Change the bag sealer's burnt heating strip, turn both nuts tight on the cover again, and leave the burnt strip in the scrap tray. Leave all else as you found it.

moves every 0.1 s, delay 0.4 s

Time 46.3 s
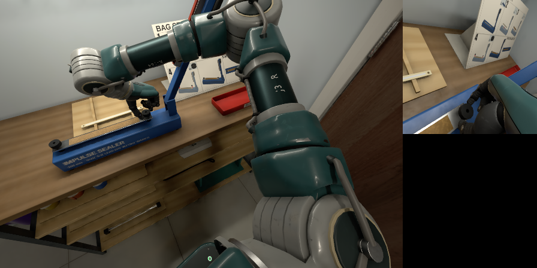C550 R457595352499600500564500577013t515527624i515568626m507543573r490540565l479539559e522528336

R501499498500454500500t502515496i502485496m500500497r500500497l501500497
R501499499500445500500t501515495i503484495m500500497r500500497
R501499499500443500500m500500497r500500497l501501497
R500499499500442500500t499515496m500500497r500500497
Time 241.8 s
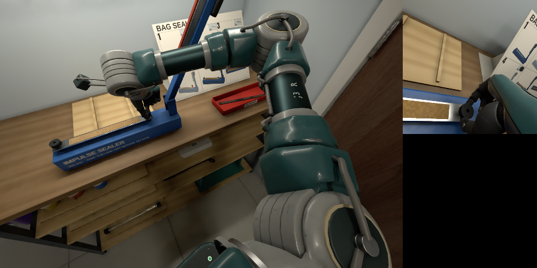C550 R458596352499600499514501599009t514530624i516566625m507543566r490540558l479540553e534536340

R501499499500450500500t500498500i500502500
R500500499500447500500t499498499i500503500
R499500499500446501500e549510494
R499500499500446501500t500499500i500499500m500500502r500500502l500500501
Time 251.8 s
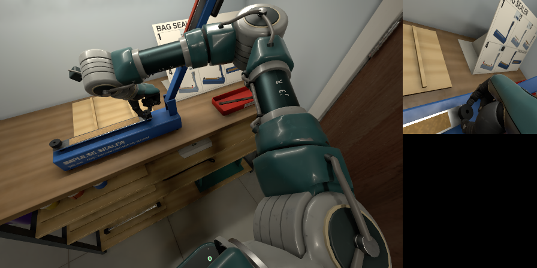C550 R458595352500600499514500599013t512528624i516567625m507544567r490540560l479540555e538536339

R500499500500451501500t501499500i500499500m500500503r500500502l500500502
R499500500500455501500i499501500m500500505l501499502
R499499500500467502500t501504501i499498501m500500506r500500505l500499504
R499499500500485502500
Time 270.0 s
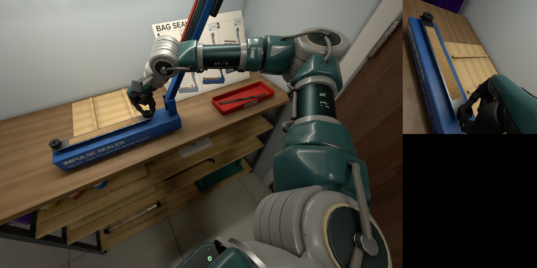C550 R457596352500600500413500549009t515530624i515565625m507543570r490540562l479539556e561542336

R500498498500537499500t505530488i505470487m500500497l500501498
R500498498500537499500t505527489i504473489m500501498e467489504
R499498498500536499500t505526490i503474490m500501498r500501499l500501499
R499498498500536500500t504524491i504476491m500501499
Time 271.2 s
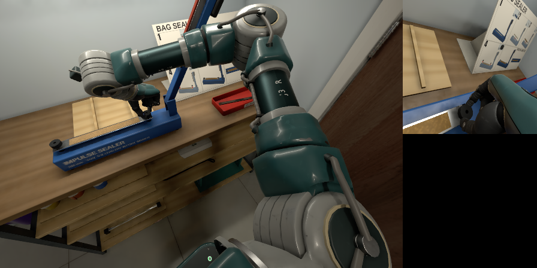C550 R458596352500600500538500593010t513530624i517564625m507545563r490543556l478542551e529535339

R500498498500496500500t499500500i501500500
R500498499500484500500t500499500i501501500e515498500
R500500499500465500500t499498500i500501500
R501501499500452500500t500498500i500501500
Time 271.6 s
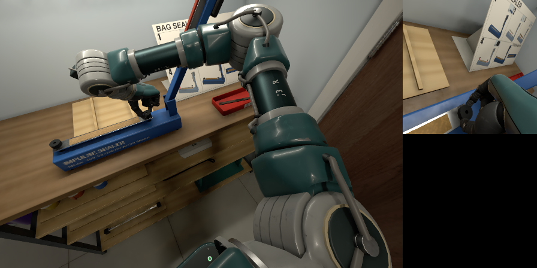C550 R458596352500600500538500593010t513529624i515565625m507545563r490543556l478542551e529535339

R501501499500448500500t500498500i500502500
R500501499500447501500t501495500i500505500m500499504r500498503l500499503e550511495
R499500499500446501500t501496500m500499507r500497504
R500500499500449501500t501499500i499501500m500499507r500498506l501498506
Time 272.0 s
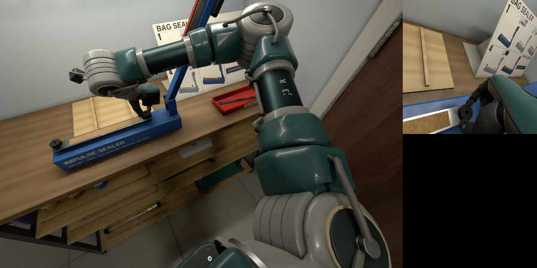C550 R458595352501600500505500600014t513527624i516567625m507545563r490543556l478542551e541536339

R500500499500453501500t501501500m499500506l500499503
R500500500500459501500m499500504r500499503l500500503
R499499500500475501500i500499500r500500502l500500502
R499499499500490501500m500500502r500500502
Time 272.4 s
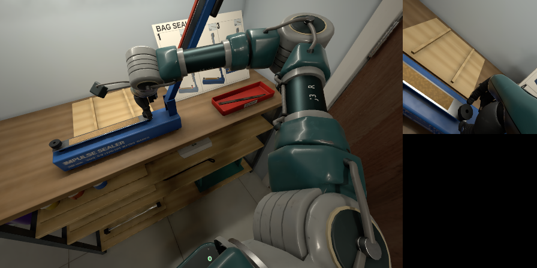C550 R457596353501600500434501575020t514522624i516572625m507543568r490541559l478541553e558540337

R499500498500498501500r500500502l501500502
R500500498r500500502
Rt501502500i500497500l501499501
R501500498t501505500i500495500
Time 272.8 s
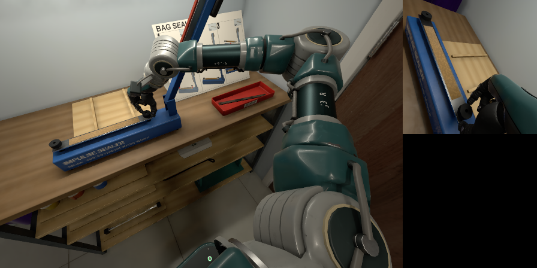C550 R457596353500600501407500536018t514523624i515571625m506543573r490540564l478540558e562543336

R501501498i500495500
Rt500504500i500495500
Rt500501500i500498499
Rt500509498i501488497m500501499r500501499l500501499
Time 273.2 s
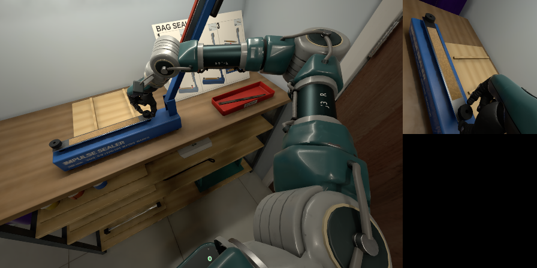C550 R457596353500600500407500536016t515524624i515569626m506543574r490540566l479539559e562544336

Rt501519494i503479493m500500497r500500497l500500498
R501500498500503500500t503529488i505469487l500500497
R501500498500515499500t504531487i506467485m500500497r500500497l501500497
R501500498500528499500t504531487i505466484m500500497r500500497e492491501
R500500497500535500500i504465484m500500497r500500497l501501498
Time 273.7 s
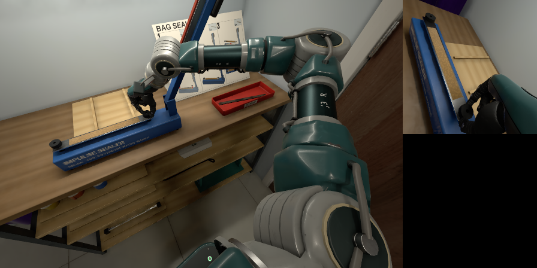C550 R457596352500600500407500536010t515530624i515566625m506544573r490540565l479539558e563544336

R501500498500537500500t507529488i504467485m500500497r500500497l500500498
R501500499500537499500t509527489i504469487m500500497l500500498
R501500499500535499500t509524491i503472489m500500497r500501497l500500498
R501500499500528499500t509522492i504475491m500500497l500501498
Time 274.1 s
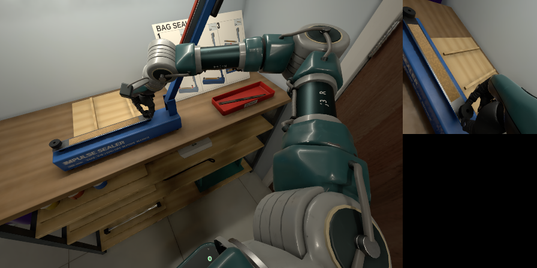C550 R458596352500600500424500565008t511531623i517565625m506543569r490540561l479540555e560541337

R500500498500519500500t509521493i498477491e483493502
R499500497500513499500t509528488i494470485m500501498r499501499l500501499
R501500498500512499500t512530487i500467484l500501499
R502500498500513499500t512527489i502471488m500501499r499501499
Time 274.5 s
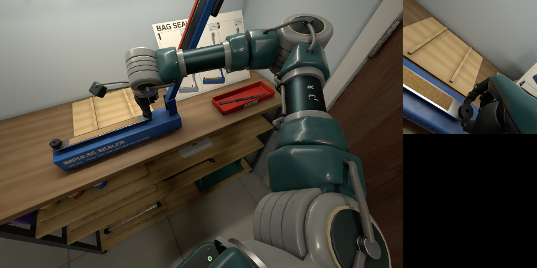C550 R458596352500600500462500593007t513531624i527563626m506543565r491541558l479540552e550538338

R501499499500496500500t513528489i503472488r500502499
hold
hold
hold
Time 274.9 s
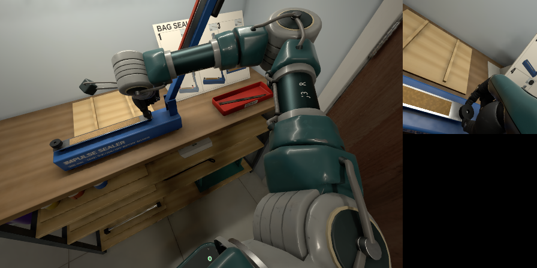C550 R458596352500600500479500598009t511530623i517565625m506544563r490541556l478541551e546536339

hold
Rt506515496i500484495
Rt501500500i500499500
Rt500499500i500501500
Rt500499500i500501500
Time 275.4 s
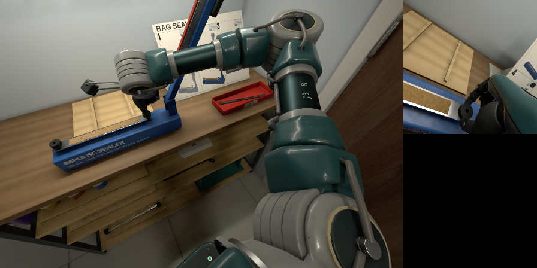C550 R458596352500600500471500596010t514529624i518565626m506545563r490543556l478541551e548537339

Rt501498500i500502500
Rt501498500i500502500
Rt501494500i499505500m500499504r500499504l500500502
Rt501496500i498504499m500498507l500499503
Ri497501499m500498507r500498506l501498506
Rm500500506r500500504
R499495498t500494500i498505500m500501504r500501503l500500503
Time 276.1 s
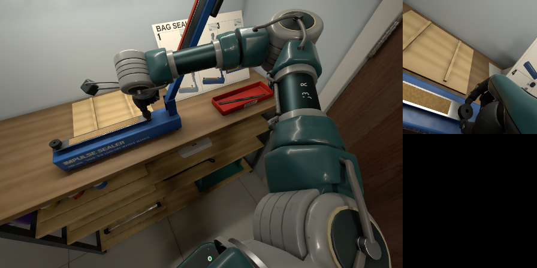C550 R458596352500600500471500596015t514526624i519569626m506545563r490543556l478541551e547537339

R500486498m500501503r500500502l500500502
R501478497501499500500l500500502
R502476495500498500500i500501500r500499501
R505475490500497500500r500499501
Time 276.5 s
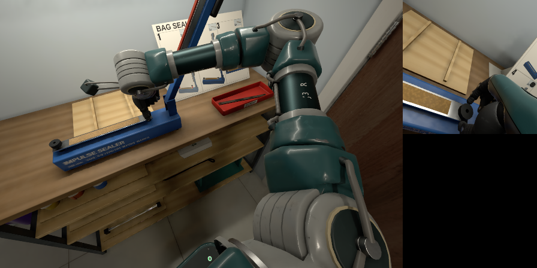C550 R458596352500600500472500596019t515523624i516571625m506543572r490541563l479539557e547537339

R509474483500496500500r500499501
R511472478500495500500r500499501
R512472476500495499500r500500501
R511476478500496499500e512488493
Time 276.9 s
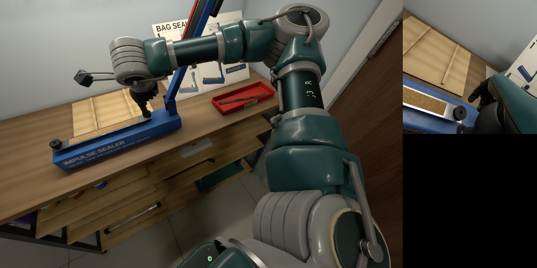C550 R458587351500600500470500595027t514517624i515576625m506544574r490541564l478539559e550533337

R508482483500497500500e508491494
R504489490
R502496495
R500499498
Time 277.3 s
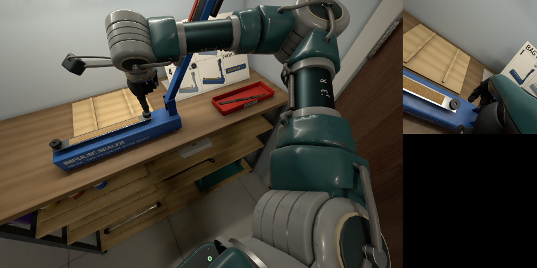C550 R464575342500600500463500593028t514517624i515576625m506544574r490540566l478539559e555529335

hold
hold
hold
hold
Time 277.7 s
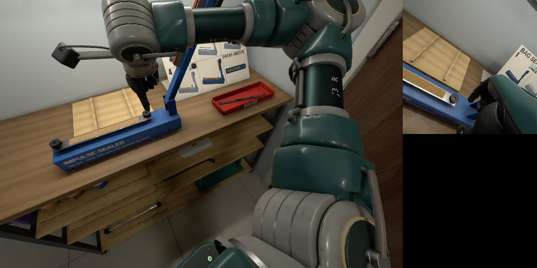C550 R465572339500600500462500592028t514517624i515576625m506544574r490540566l478540559e556528334

hold
hold
hold
hold
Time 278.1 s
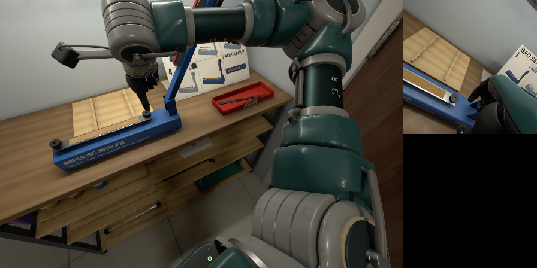C550 R465572339500600500462500592028t514517624i515576625m506544574r490540566l478540559e556528334

hold
hold
hold
hold
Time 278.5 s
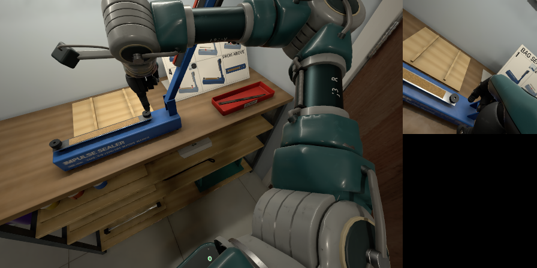C550 R465572339500600500462500592028t514517624i515576625m506544574r490540566l478540559e556528334

done
